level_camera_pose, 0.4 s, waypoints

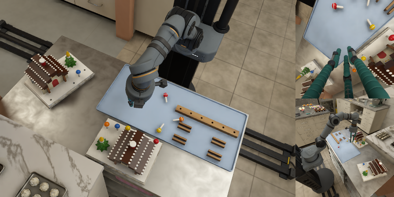R 26 882 519, -4 98 20, 85 14 -51, 27. Base. Camera 1008, 7 85 52, 100 -8 0
R507721380496598520585514449027 B500500500

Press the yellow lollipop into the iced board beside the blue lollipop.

R514722374507598516556509417027
